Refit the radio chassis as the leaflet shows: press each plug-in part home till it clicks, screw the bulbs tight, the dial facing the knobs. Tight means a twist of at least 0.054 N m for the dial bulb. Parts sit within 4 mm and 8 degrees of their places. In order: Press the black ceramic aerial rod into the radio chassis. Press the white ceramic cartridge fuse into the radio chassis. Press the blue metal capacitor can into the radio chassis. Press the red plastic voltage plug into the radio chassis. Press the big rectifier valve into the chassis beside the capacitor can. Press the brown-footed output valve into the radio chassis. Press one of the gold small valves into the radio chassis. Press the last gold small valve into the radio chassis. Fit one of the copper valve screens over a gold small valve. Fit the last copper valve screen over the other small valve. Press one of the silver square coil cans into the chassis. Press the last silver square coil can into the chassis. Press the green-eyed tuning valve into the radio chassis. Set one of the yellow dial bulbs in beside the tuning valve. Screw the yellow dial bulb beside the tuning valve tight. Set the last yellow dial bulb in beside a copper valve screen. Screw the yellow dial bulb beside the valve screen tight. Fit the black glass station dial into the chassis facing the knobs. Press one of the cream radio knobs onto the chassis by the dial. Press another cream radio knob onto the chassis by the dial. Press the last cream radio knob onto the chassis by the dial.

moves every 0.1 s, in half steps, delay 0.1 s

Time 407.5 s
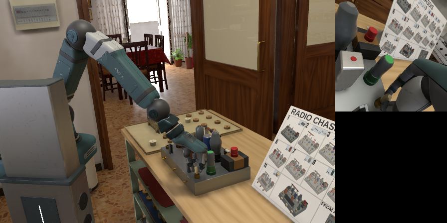C519 R517630482503600506588500453002t512533624i516556625m507545563e430516514

R497498499507512495500
R499498498507510495500t507523491i504478490
R499500498507510495500
R499500498507512495500
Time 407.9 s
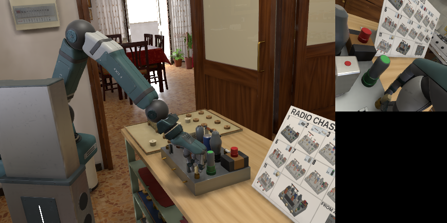C519 R517630482507599510584500446002t511533624i517556625m507545563e430516514

R500500500507512495500t509523491
R500500500507512495500
R500500500507510495500
R500500500507510495500
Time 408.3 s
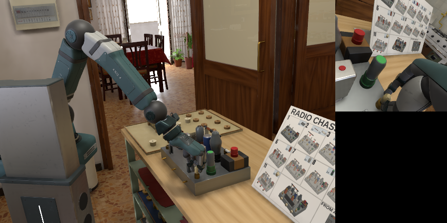C519 R517630482511598515579500439002t511534623i518556625m507545563e429516514

R497500499507512495500
R497500499505510496500t511523491
hold
hold
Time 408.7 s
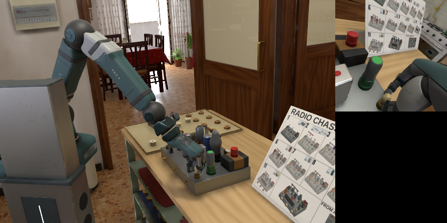C519 R516630482515597518575500433002t511534623i518556625m507545563e429516514

hold
hold
Rt512523491i502479490
hold
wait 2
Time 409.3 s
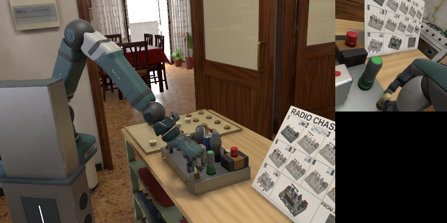C519 R516630482515597518575500434002t512534623i517557625m507545563e429516514

hold
Rt513523491
hold
hold
hold
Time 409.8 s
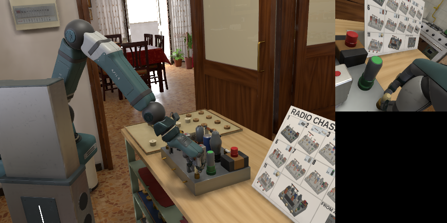C519 R516630482515597518575500434002t513534624i517557625m507545563e429516514

hold
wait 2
Rt513524490
hold
hold
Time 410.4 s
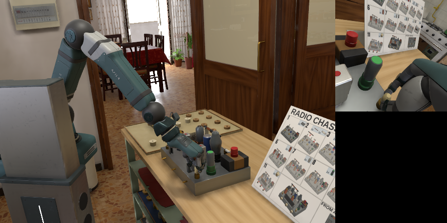C519 R516630482515597518575500434002t514534624i517557625m507545563e429516514

hold
hold
hold
Rt512523491
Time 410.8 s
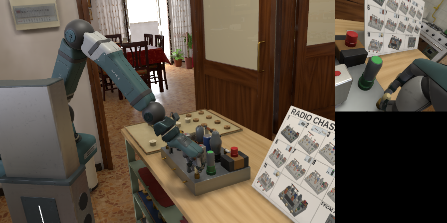C519 R516630482515597518575500434002t515534624i517557625m507545563e429516514

Rt506511497i501490497
Rt499500500i500501500
Rt500498500i500502500
Rt500496500i500504500
R500500500t501491500i499511500m500499503
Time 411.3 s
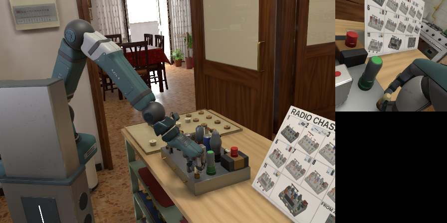C519 R516630482515597518575500433006t514531624i517559626m507545563e429516514

Rt501491500m500499506
Rt500496500i498507499
Rm500500506
Rt500501500i499500500m500500506
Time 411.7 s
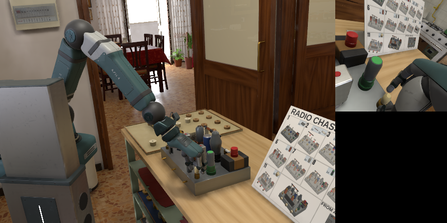C519 R516630482515597518575500433018t515523624i516569625m507544568e429516514

hold
hold
hold
R500498500
R500486500
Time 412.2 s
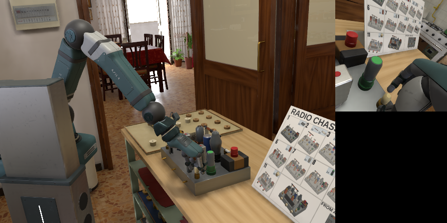C519 R516630482515597518575500433017t515524624i515569626m507544574e429516514

R500470500
R500452500500500500500
R501436502
R498422513500498500500
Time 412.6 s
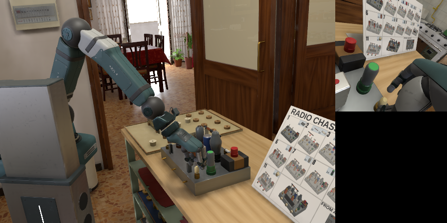C519 R516622482516597518575500433017t515524624i515569626m507544574e423513517

R494420530500496500500
R484448561502492499500
R479480588502486499500
R479498601502484499500
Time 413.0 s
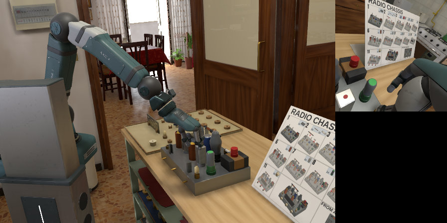C519 R514609491515597519578500437017t515524624i515569626m507544574e413508523

R480500603504482499500
R478500604504482499500
R478500604504482499500
R477498606504480499500
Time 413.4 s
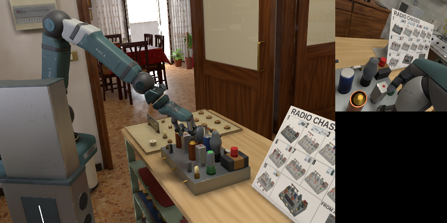C519 R509608512514597522585500447017t515524624i515569626m507544574e405506528

R477498606504478499500
R477502606504478499500
R477504606504478499500
R475504609504476499500
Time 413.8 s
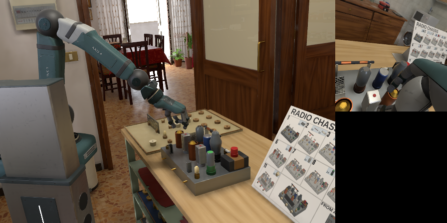C519 R504608533511596526592499461017t515524624i515569626m507544574e399505531

R474504609504476501500
R473504608504476501500
R475500607504476501500
R477498606504476501500
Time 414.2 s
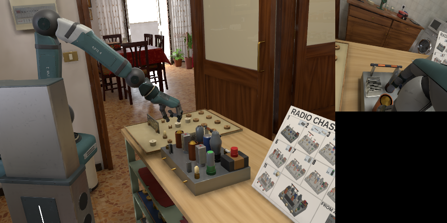C519 R498609555507596529598499478017t515524624i515569626m507544574e397505532

R477500606504476499500
R477502608504476499500
R477504608504476501500
R477514606503476501500
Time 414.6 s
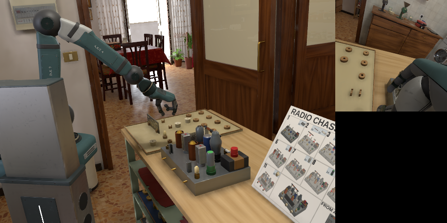C519 R493609576502595531600499495017t515524624i515569626m507544574e399505534

R478530597503478501500
R483556576504484501500
R489578551504490499500
R492584526
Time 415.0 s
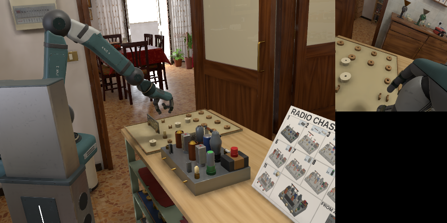C519 R489618593497595532600500509017t515524624i515569626m507544574e409508541

R495576510
R497558503
R498540501
R498522501
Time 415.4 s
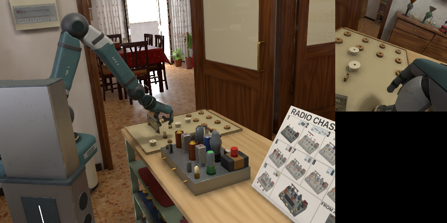C519 R489632595497594533599499510017t515524624i515569626m507544574e419511547

hold
hold
hold
R497506499
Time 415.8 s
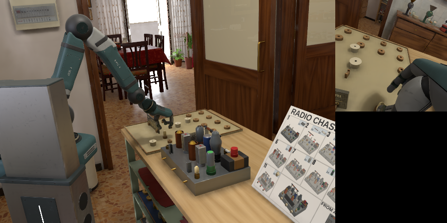C519 R488634595497594533599499510017t515524624i515569626m507544574e420512548

R496514499
R496518499
R496518501
R498518501
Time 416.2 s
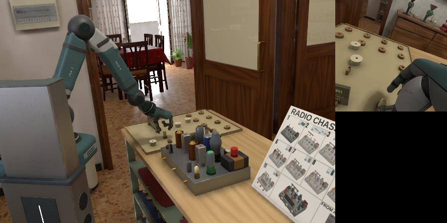C519 R487637595497594533599499510017t515524624i515569626m507544574e422513549

R498518501
R500518500
R500516500
hold
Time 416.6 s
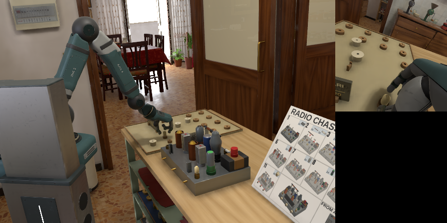C519 R487641595497594533599499510017t515524624i515569626m507544574e425515551

R499502498
hold
R500500500
Rt500504500i500495500
R501500502
